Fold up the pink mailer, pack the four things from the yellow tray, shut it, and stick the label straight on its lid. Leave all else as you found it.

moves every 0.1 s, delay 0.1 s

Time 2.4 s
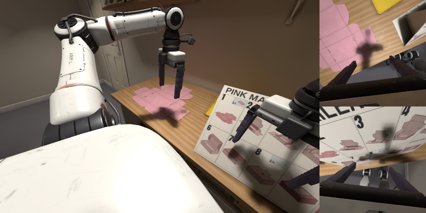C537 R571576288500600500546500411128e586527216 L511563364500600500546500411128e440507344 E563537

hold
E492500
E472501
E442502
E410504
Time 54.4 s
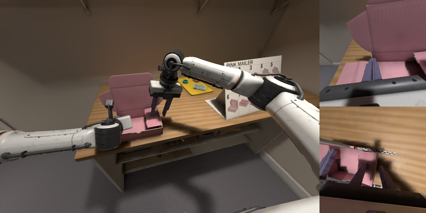C540 R497597345485599505597513521049e576542315 L446599344471557577594500535002e395548269 E486540

R501525501502500489500
R503519501502500491500
R504511501501500495500 L501502500
hold
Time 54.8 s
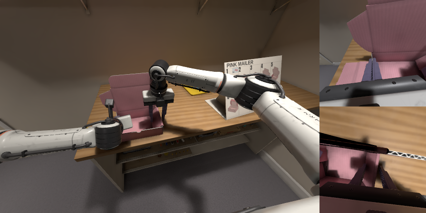C540 R498605345498600507598500522050e569543316 L446599344471557577594500535002e396548269 E486540

hold
hold
L500500500
hold
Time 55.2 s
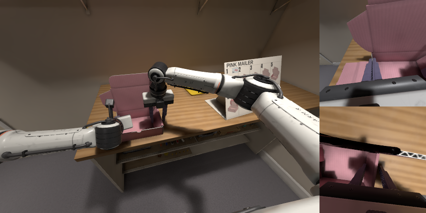C540 R498605346498600507598500522050e570543316 L447599344471557577594500535002e396548269 E486540

hold
hold
R502501501500500500460 L500500501501500500515
R503501502499499499460 L500500501501500500510
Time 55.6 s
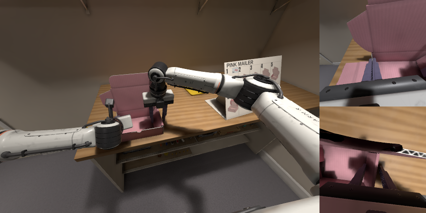C540 R498605346498600507598501522050e570543315 L447599344471557577594500535002e396548269 E486540

R504501502499499499460
R504501502499499500500 L499498499
R503501501499499500463 L500487495500500501500
L504475491
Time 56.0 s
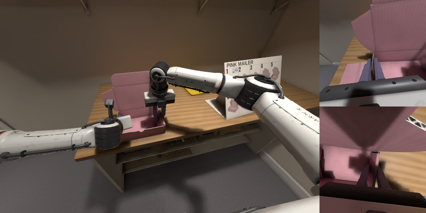C540 R500605346497600505597501523013e571543315 L447595343471557577594501535012e395547269 E486540

L514474487499501499500
L527478483498503497500e510487509
L538486480497504496500
L544493479496505495500
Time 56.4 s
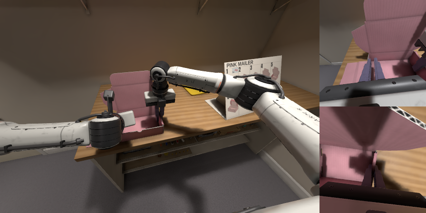C540 R500605347498600505597501523009e570543316 L458587336477560576595498531012e400543273 E486540

L548497481496505494500
L549497484498505494500e529503516
L549499491501503494500e533504516
L549502499504502494500e538507515
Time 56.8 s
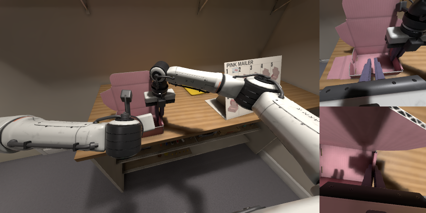C540 R500605347499600505597500523009e570543316 L479586329487564576596490525012e413545280 E486540

R500502500500500500500 L548504507507501494500e539508513
L543505511508500494500
L529511511506500496500
L514516510
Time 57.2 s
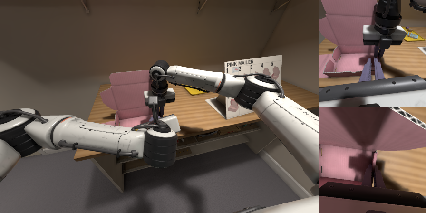C540 R500604346499600506597500523009e570542315 L497588333492557582595480523012e428548284 E486540

L504518506
L501517502
L499522501
L499528501e499508498
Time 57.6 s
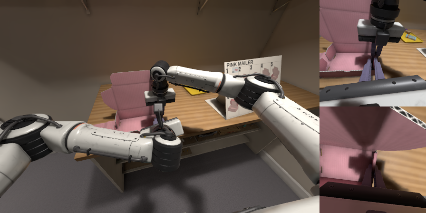C540 R500605347498600506597500523009e570543316 L499591335492553585595478522012e429551284 E486540

L499528501
hold
hold
hold
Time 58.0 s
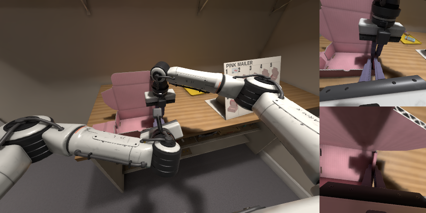C540 R500605348498600506597500523009e570543316 L499592335493551586595476522012e429552285 E486540

hold
L499525501
L499516500
L500506499
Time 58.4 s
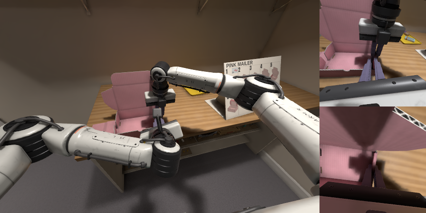C540 R500605347498600506597500523009e570543316 L499592335493552585595477522012e429552284 E486540

L500497499
L500491498
L501491498
hold
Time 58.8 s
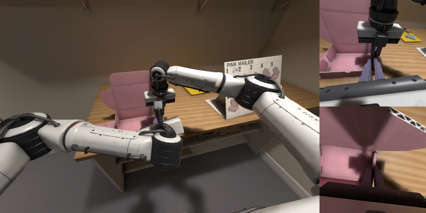C540 R500605347498600506597500523009e570542315 L499589333492556583595480522012e429550284 E486540

hold
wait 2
L499500500
L499499499
hold
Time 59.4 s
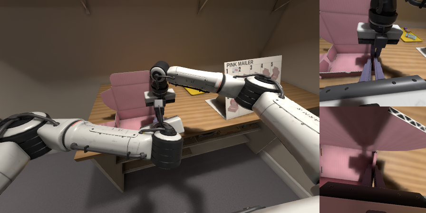C540 R500605347498600506597500523009e570543315 L499588333492556582595480523012e429549284 E486540

hold
hold
L484498493495501501538e484494497
L467495486489502502500e468488493
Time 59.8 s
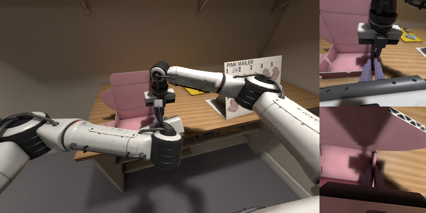C540 R500605347498600506597500523009e570543315 L494588331492560579596482523012e426549284 E486540

L456493485485502501500e453489487
L451494487484502499500e447492480
L448494491485502497500e444494473
L447494495486503495500e443496465
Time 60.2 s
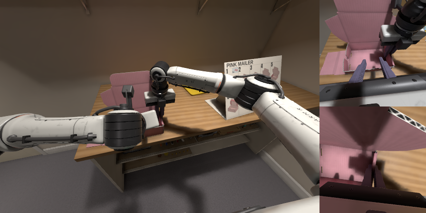C540 R500605347498600506597500523009e570543315 L475585326496575566596485523050e403544275 E486540

L448495496486503493500e447497460
L448497496487503492500
L449499498487503491500
L449500500487503490500
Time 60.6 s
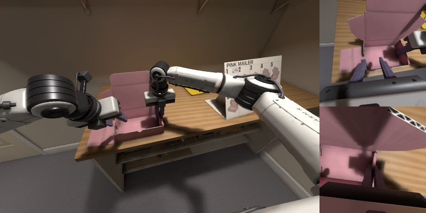C540 R500605347498600506597500523009e570543315 L452583325509587549595478522050e382544256 E486540

L449500501488504489500
L450500501488504488500
L450504500489504488500
R499502499500500501500 L451508499491504489500
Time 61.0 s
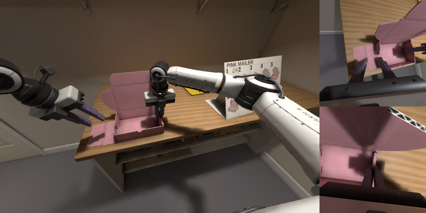C540 R500605347498600506597500523009e570543315 L429584325529590532591464521050e374546242 E486540

R500501500499500506500 L451512498493504490500
R501501500497500511500 L453516497494504491500
R502501501497500512500 L460524498495503492500e498504494
R501501501497500510500 L469531499496502494500
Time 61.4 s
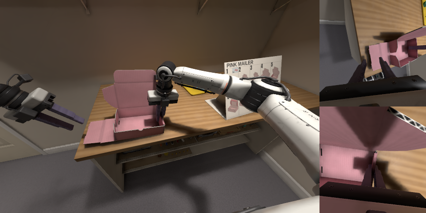C540 R500605347485599503596514523009e578545314 L409591324544587521585452520050e372548237 E486540

R501501501498500506500 L484531500498501497500
L500528501
L510516503
L515505504500500501500
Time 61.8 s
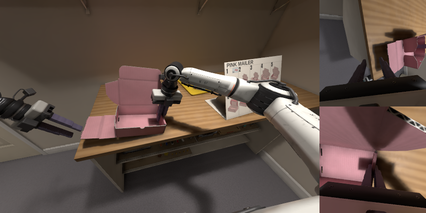C540 R500605347480598501595519523009e581546313 L407602324547586519584450520050e372552237 E486540

L516500504
R500501500500500499500 L516499503
R499501499501500494500 L518491504500500499500
R498501499502500489500 L521482505501500497500
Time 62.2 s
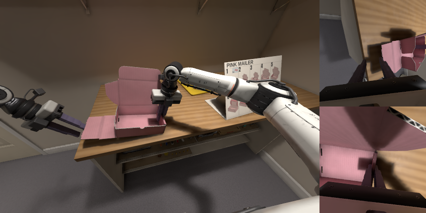C540 R501605347485599502596514523009e578545314 L413601326547586519584450520049e373552239 E486540

R495502499503500489500 L526478506
R496502499502500491500 L527479506
R497502499501500495500 L527479507
L528482507499500502500
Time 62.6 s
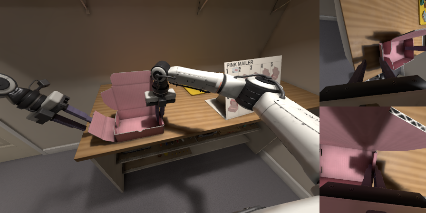C540 R500605347499600506597499523009e570543316 L425591329549585519583448520050e375551244 E486540

L529486507499500505500
L529490507498500507500
L530494507498500508500e515487525
L530497507498500509500
